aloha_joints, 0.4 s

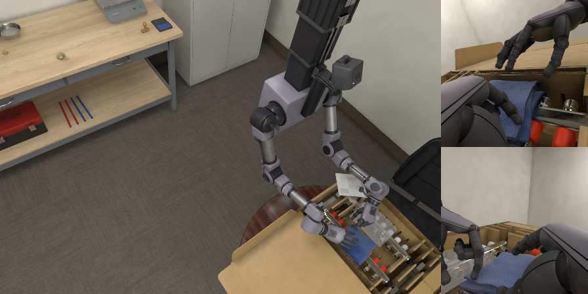R joints 18 -6 88 47 -61 -18, 595 -53 149, 8 66 -74, 89 29 35, 65, tips 21 34 125, 26 102 125, 5 127 121, -19 131 110, -43 116 93. L joints 30 -7 73 37 -79 -37, 594 60 116, -12 -34 -93, -70 70 -16, 21, tips 15 -21 125, 23 -71 125, 5 -43 74, -11 -40 66, -27 -38 59. Torso joints 483. Base. Camera 689 -1030 1735, -44 38 -82, 57 82 8
[0.522, -0.129, 1.269, 0.644, -1.370, -0.647, 0.22, 0.015, -0.021, 0.125, 0.023, -0.071, 0.125, 0.005, -0.043, 0.074, -0.011, -0.040, 0.066, -0.027, -0.038, 0.059, 0.311, -0.097, 1.530, 0.829, -1.072, -0.321, 0.67, 0.021, 0.034, 0.125, 0.026, 0.102, 0.125, 0.005, 0.127, 0.121, -0.019, 0.131, 0.110, -0.043, 0.116, 0.093, 0.483, 0.000, 0.000, 0.000]

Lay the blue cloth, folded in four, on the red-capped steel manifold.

[0.503, -0.081, 1.321, 0.763, -1.349, -0.683, 0.22, 0.015, -0.022, 0.125, 0.023, -0.072, 0.125, 0.005, -0.043, 0.074, -0.011, -0.040, 0.066, -0.027, -0.037, 0.059, 0.312, -0.097, 1.530, 0.829, -1.072, -0.321, 0.67, 0.021, 0.034, 0.125, 0.025, 0.102, 0.125, 0.005, 0.127, 0.121, -0.019, 0.131, 0.110, -0.043, 0.117, 0.092, 0.483, 0.000, 0.000, 0.000]
